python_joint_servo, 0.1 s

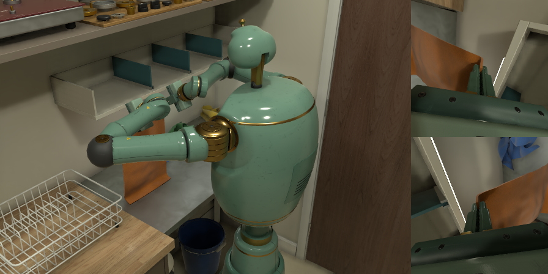R joints 96 17 -87 123 84 -129 53, 471 -12 1241, 85 3 -53, -53 -2 -85, 3. L joints 96 57 -86 140 70 -100 23, 472 196 1241, 85 -5 -53, 53 -3 85, 3. Torso joints 439. Base. Camera -610 1098 1919, 54 -69 -48, -79 -61 -1
right.servo_j([1.682, 0.290, -1.510, 2.139, 1.464, -2.255, 0.916])
right.gripper.move(0.003)
left.servo_j([1.682, 0.995, -1.499, 2.448, 1.219, -1.751, 0.404])
left.gripper.move(0.003)
torso.move(0.439)
base.move(0.000, 0.000, 0.000)

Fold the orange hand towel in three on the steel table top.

right.servo_j([1.696, 0.292, -1.490, 2.116, 1.455, -2.242, 0.877])
right.gripper.move(0.001)
left.servo_j([1.705, 0.986, -1.477, 2.413, 1.241, -1.736, 0.373])
left.gripper.move(0.001)
